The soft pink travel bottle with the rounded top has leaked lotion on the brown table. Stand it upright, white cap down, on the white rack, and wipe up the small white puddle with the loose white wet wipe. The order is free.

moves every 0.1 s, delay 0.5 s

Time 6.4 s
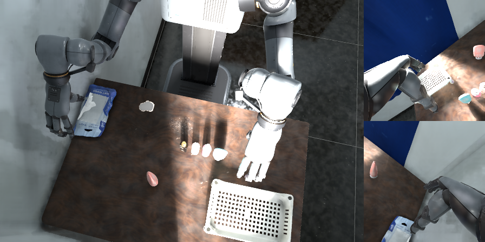C570 R417692326499600501478500402096t517487622i529606624m506607625r482607621e427713404 L546684295500600500523500597096t517513622i529394623m506393625r482393621e585707360

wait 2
Lr501511502
Lr504542495
Lr505563468
Lr503550450
Lr501522458
hold
Lr500501493
Lm500501500r500499495
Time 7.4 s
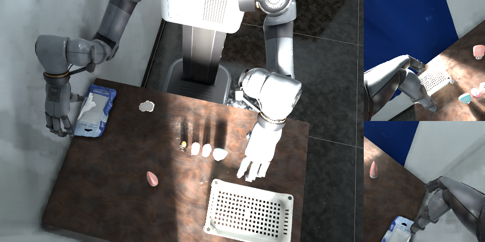C570 R417692326499600501478500402096t517487622i529606624m506607625r482607621e427713404 L546684295500600500523500597096t517513622i529394623m506393625r485425620e585707360

L494502499500502501500t500494502i499506501m500506500e502498499
L485505496501505501500t500489502i499511501m500512500e506496498
L474509493502510502500t500488501i499511500m500512500e510491495
L463513489503514504500t500488500i499512500m500512500e504491493
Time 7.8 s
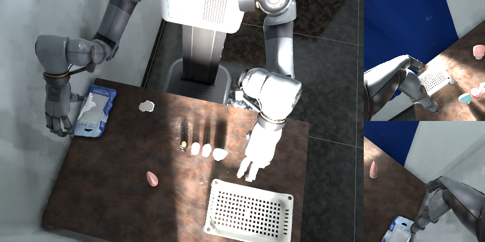C570 R418692326499600501478500402096t517487622i529606624m506607625r482607621e427713404 L546684295500600500523500597096t517513622i529394623m506393625r487461571e585707360

L457515488503516505500t500490500i499511500m500512500e491495493
L453516487503517505500t500495500i499506500m500505500
L452517487503517505500t500495500i500504500m500504500
L452517488503517505500t500490500i500504500m500503500r500500499
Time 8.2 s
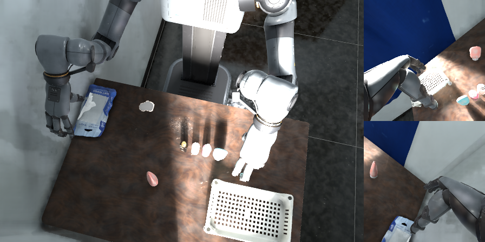C570 R417692326499600501478500402096t517487622i529606624m506607625r482607621e427713404 L540686293499600502531499595082t517503624i528405625m506404625r487460567e588705358

L452516488503517505500t500499500i500501500m500502500r500500499
L452516487502517505500t500496500i500503500m500504500
L452517487502517505500t500502500i500499500m500501500r500500501
L452517487503517505500m500499500
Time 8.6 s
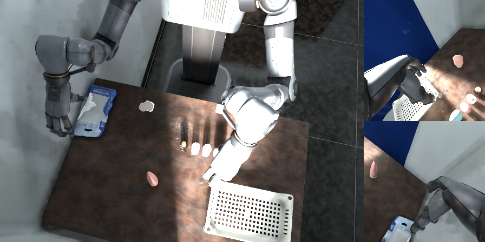C570 R417692326499600501478500402096t517487622i529606624m506607625r482607621e427713404 L522692288494600508551496586063t517494624i527415625m506414625r487460567e584703356

L456515489503517505500
L464514491502517505500m500499500
L470520494501513505500
L472529498501507503500e484492499
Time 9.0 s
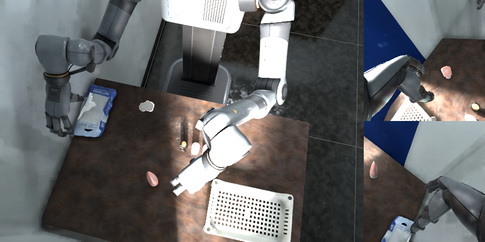C570 R418692326499600501478500402096t517487622i529606624m506607625r482607621e427713404 L499700282490598516574496568055t517489624i527418625m506418625r487460566e570697350

L478532502e493499501
L487528504
L495518504
L499507502
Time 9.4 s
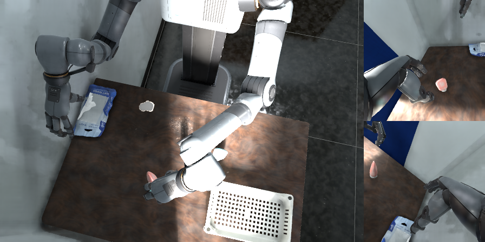C570 R417692326499600501478500402096t517487622i529606624m506607625r482607621e427713404 L484706278489597522587498550057t517490624i527416625m506416625r487460567e561690347

hold
L500500500
Li500501500m500501500
L499505501t500496500i500505500m500505500
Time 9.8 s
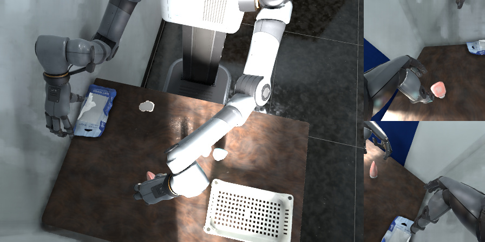C570 R417692326499600501478501402096t517487622i529606624m506607625r482607621e427713404 L476719279489597524589499546058t517490624i527416625m506416625r487460567e556690347

L498512503
L497520505t500496500i500505500m500505500e506504501
L496525506t500496500i500505500m500505500e506505501
L496526505t500496500i500505500m500505500
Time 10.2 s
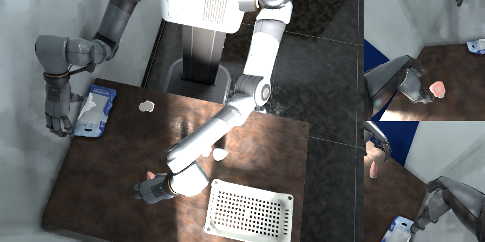C570 R417692326499600501478500402096t517487622i529606624m506607625r482607621e427713404 L476720279488597523589500546057t517490624i527416625m506416625r487460567e556690347

L496525506t500496500i500505500m500505500
L497522505t500496500i500505500m500505500
L498520505t500496500i500505500m500505500e505503501
L498513503t500495500i500505500m500505500e506499498
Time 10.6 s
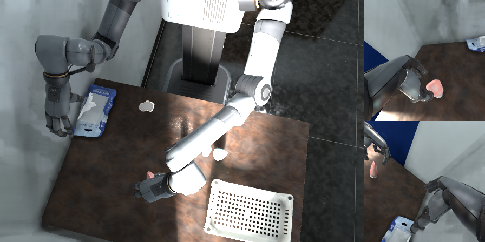C570 R417692326499600501478500402096t517487622i529606624m506607625r482607621e427713404 L475726281489597523589499546048t517486624i526422625m506422625r487460567e557691348

L500505501t500495500i500505500m500505500
Lt500501500i500505500m500505500
Li500505500m500505500
Li500505500m500505500
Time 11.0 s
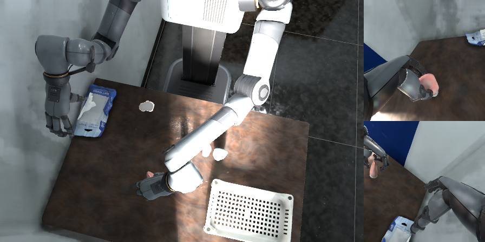C570 R417692326499600501478501402096t517487622i529606624m506607625r482607621e427713404 L473736283488597523589500546037t517481624i526428625m506428625r487460567e557695350

Li500505500m500505500
Li499505500m500505500
Li500501500m500506500
Lt500493499i500501499m500501499r500500499
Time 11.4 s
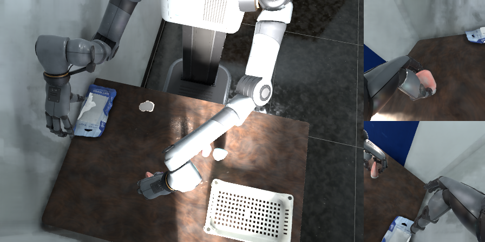C570 R417692326499600501478500402096t517487622i529606624m506607625r482607621e427713404 L473739284488597523589500546028t517479624i525435625m506435625r487460567e559695350

L500494500t500488498i500503499m500501498r500500497
L500484500t501484497i500505498m500503497
L500471500t501487498m500505498r500500497
L501458500i499507498m500507498r500500497
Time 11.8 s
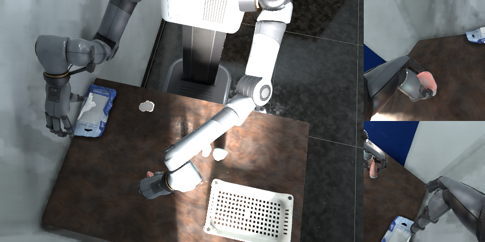C570 R417692326499600501478500402096t517487622i529606624m506607625r482607621e427713404 L473739284488597523589500546026t517482624i525440625m506440625r487460567e559695350

L502451500r500500497
L504450499t501488498r500500497
L515455495500499500500
L528464491500497500500r500500497
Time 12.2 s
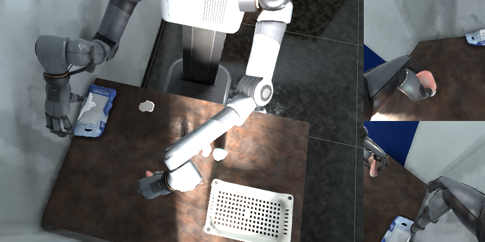C570 R417692326499600501478501402096t517487622i529606624m506607625r482607621e427713404 L473734284488597523589500546023t517478624i525439625m506439625r487460564e559694349

L540478487500494500500
L547491485501493500500
L549498484501493500500r500499499
L548501484500493500500
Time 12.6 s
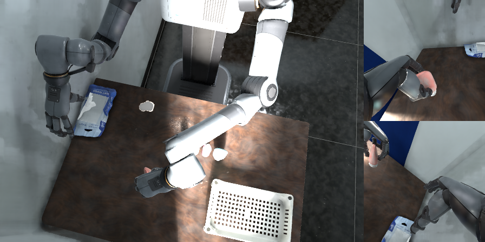C570 R417692326499600501478500402096t517487622i529606624m506607625r482607621e427713404 L474714283488597523589500547023t517479624i525439625m506440625r487460561e561689346

L548501484500493500500
L548501485500493500500r500499499
L548501484500493500500
L548501484500493500500
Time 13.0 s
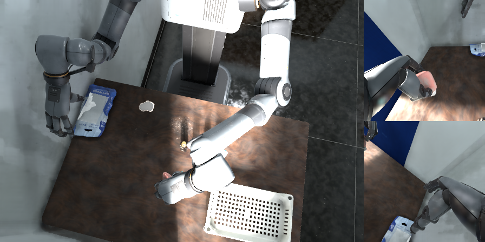C570 R418692326499600501478501402096t517487622i529606624m506607625r482607621e427713404 L493706277486597522584500555023t517479624i525439625m506440625r487460558e571688345

L549501484501493499500
L549501485501493499500
L548501484500493500500
L548501484499493500500
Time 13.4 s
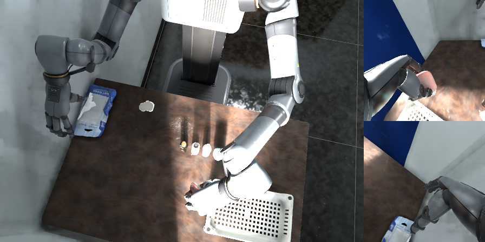C570 R417692326499600501478500402096t517487622i529606624m506607625r482607621e427713404 L514706270483597520577500563023t517479624i525439625m506440625r487458557e583690347

L546505485500493500500
L541512487500493500500
L531522490500495499500
L521529493
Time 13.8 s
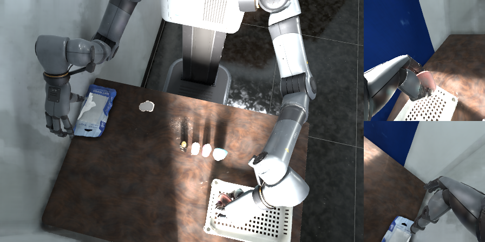C570 R417692326499600501478500402096t517487622i529606624m506607625r482607621e427713404 L535707263482597519570500572023t517479624i525439625m506440625r487458557e592689349

L511529496500499500500
L504525499
L501516500
L500506500
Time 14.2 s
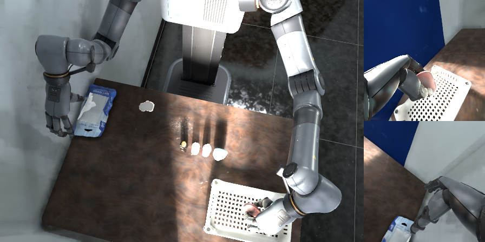C570 R418692326499600501478500402096t517487622i529606624m506607625r482607621e427713404 L556713256480597516562500579023t517479624i525439625m506440625r487458557e598688351

Lt502487498r500499500
hold
hold
L500502500
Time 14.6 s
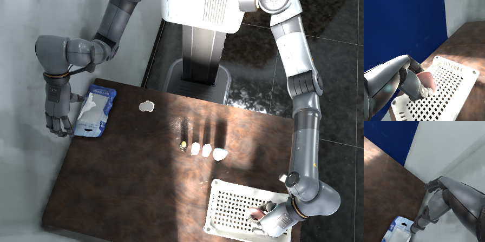C570 R417692326499600501478501402096t517487622i529606624m506607625r482607621e427713404 L559723255479596516561500579023t517479624i525439625m506440625r487458557e598690352

L500506500
L500509501
L500509501
L500509500e501501502
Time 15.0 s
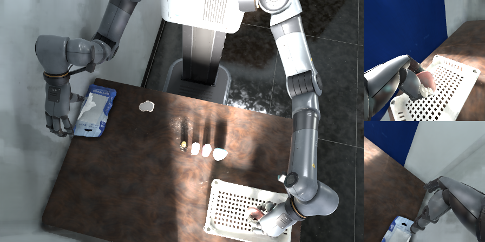C570 R417692326499600501478501402096t517487622i529606624m506607625r482607621e427713404 L559724255479597516561500579023t517479624i525439625m506440625r486457557e598691352

L500509500e502500501
L500507500
hold
hold
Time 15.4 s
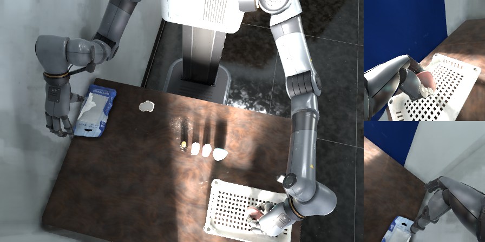C570 R417692326499600501478501402096t517487622i529606624m506607625r482607621e427713404 L559727255479596516561500579023t517479624i525439625m506440625r486457557e597692353

hold
L500501500
L500502500
L500502501
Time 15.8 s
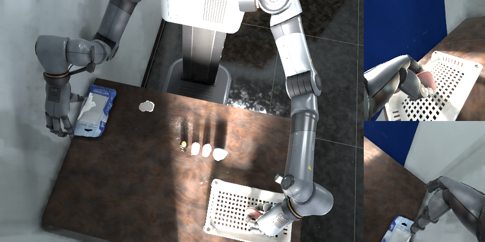C570 R418692326499600501478501402096t517487622i529606624m506607625r482607621e427713404 L559730255479597516561500579023t517479624i525439625m506440625r486457557e598692353

hold
hold
Lt501490498i500505498m500504498
Lt500497499i500502499m500501499
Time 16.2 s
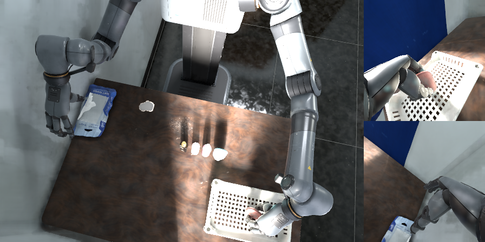C570 R417692326499600501478500402096t517487622i529606624m506607625r482607621e427713404 L559730255479597516561500579023t517479624i525439625m506440625r486457557e597692353

Lt500501500i500499500m500499500
L500502500t500501500i500499500m500499500
Lt500502500i500498500m500498500
Lt500502500i500497500m500497500
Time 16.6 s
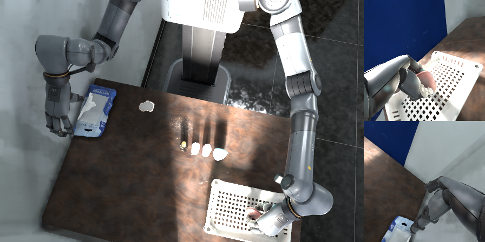C570 R417692326499600501478500402096t517487622i529606624m506607625r482607621e427713404 L559730255479597516561500579023t517479624i525439625m506440625r486457557e598692353

Lt500505500i501493500m500493500r500501501
Lt500508500i501487500m500486500r500501505
Li501486500m500486500r500503507
Lt500502500i501491500r500502507
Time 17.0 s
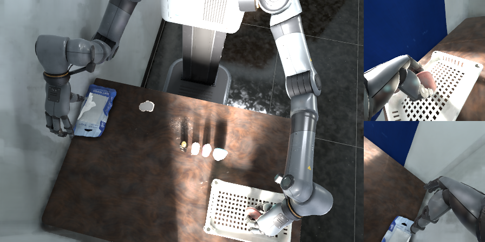C570 R417692326499600501478500402096t517487622i529606624m506607625r482607621e427713404 L559731255479597516561500579026t517481624i525438625m506439625r486457557e597692353

Lt500498500
Lt500497500r500500503
L500498500
L502491499
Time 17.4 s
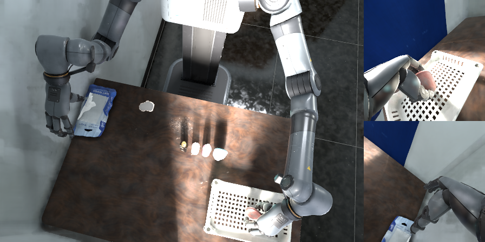C570 R417692326499600501478501402096t517487622i529606624m506607625r482607621e427713404 L559731255479597516561500579043t517487624i526427625m506427625r487458560e597692353

L504482497
L506472496
L508464495
L508460496
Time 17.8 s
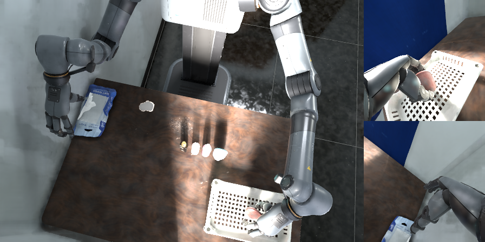C570 R417692326499600501478500402096t517487622i529606624m506607625r482607621e427713404 L559731255479597516561500579048t517486624i526421625m506421625r487460566e597692353

L508460501
L509463513
L511466524
L510471533
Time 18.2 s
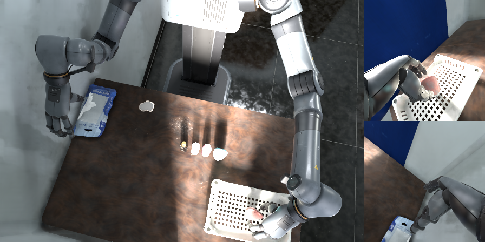C570 R417692326499600501478501402096t517487622i529606624m506607625r482607621e427713404 L561721254479597516561500579048t517486624i526421625m506421625r487460567e598689352

L509476536
L507483530
L504488520
L501494510
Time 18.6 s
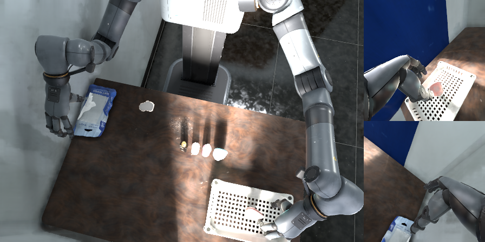C570 R417692326499600501478501402096t517487622i529606624m506607625r482607621e427713404 L565705257480597516561500579048t517486624i526421625m506421625r487460567e601684351

L500499503
hold
hold
R499507504t500502501i500498501m500497500r500497500
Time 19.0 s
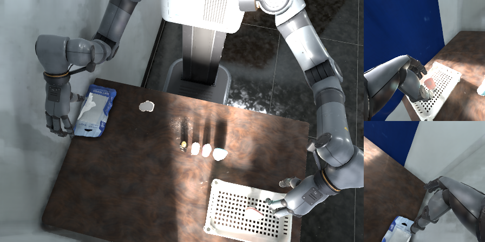C570 R418692326499600501478500402096t517487622i529606624m506607625r482607621e427713404 L568695270480597515561500580048t517486624i526421625m506421625r487460567e612687359

R498515509500501501500t500508502i499492501m500492500r501492500
R497525515500502501500t500511501i499489501m500488500r501488500
R496533520500502501500t500511501i499488500m500488500r501489500
R494538522500503502500t500511500i499489500m500488500r501488500
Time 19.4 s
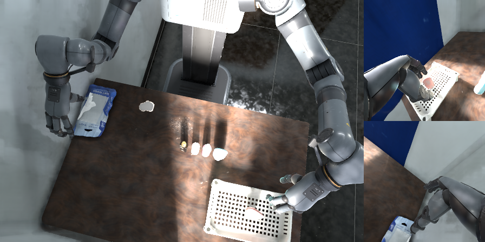C570 R417692326499600501478501402096t517487622i529606624m506607625r482607621e427713404 L569694272479597516561500579048t517486624i526421625m506421625r487460567e613687360

R494539523501503502500t500511500i499488500m500488500r501488500
R495540523501503501500t500511500i499488500m500488500r501488500
R495540523500503501500t500511500i499488500m500488500r501488500
R495538522500503502500t500510500i500495500m500495500r500495500
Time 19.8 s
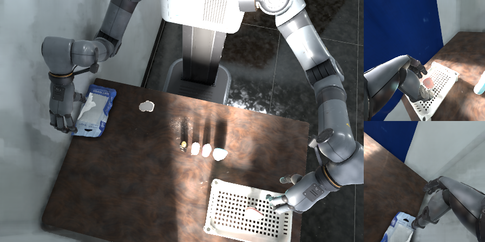C570 R416700331498600501476500403083t517497624i528596625m506597625r483596621e428717411 L569694272479596516561500579048t517486624i526421625m506421625r487460567e613687360

R495535520501503502500t500508500i500496500m500495500r500495500
R496528516t500502500m500497500
R498519511500501501500t500499500i500499500m500499500
R499510506t500505499i500495499m500498499
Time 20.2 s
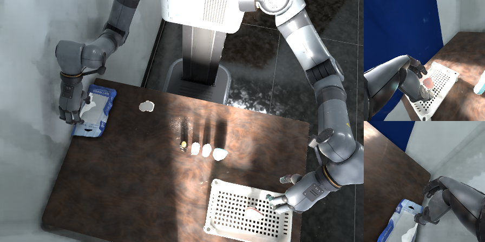C570 R414718341496600501472500404054t517510624i527580625m506581625r484581621e433725429 L569694272479596516561500579048t517486624i526421625m506421625r487460567e613687360

Rt500502500i500499500m500499500
Rt500505500i500497500m500498500
Rt500499500i500502500m500500501
R499501500
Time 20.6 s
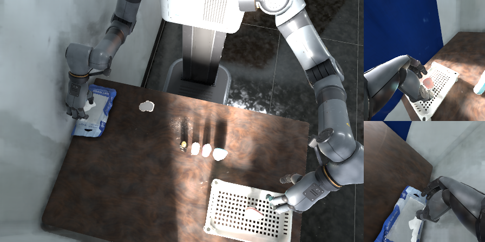C570 R412731349494600502469500405040t517518624i526575625m506575625r485575621e439728444 L569694272479596516561500579048t517486624i526421625m506421625r487460567e613687360

R497507500
R495514500
R494520500
R495522500
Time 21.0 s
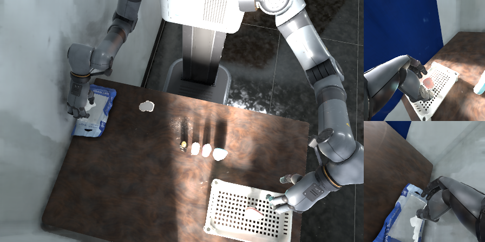C570 R412733349493600502468500405035t517522624i526572625m506574624r485574621e440728447 L569694272479596516561500579048t517486624i526421625m506421625r487460567e613687360

R497520500
R498516500
R499514500
R500512501
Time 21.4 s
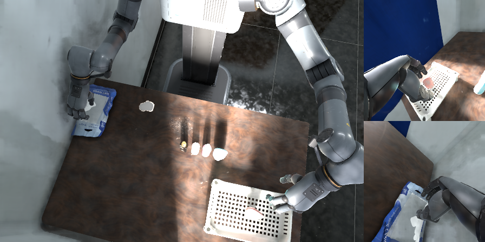C570 R410738349493600502468500405038t517520623i526574624m506574625r485574621e441728449 L569694272479596516561500579048t517486624i526421625m506421625r487460567e613687360

R500510501
Ri500500501m500501500
hold
Rm500501500
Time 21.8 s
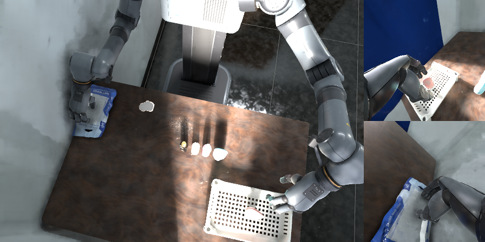C570 R409745349493600502469499405038t517520623i526574624m506574625r485574621e442728451 L569694272479596516561500579048t517486624i526421625m506421625r487460567e613687360

hold
Rt500503501i500495500m500496501r500495500
Rt500504501i499494500
Rt500505500i499494500m500496500r500495500
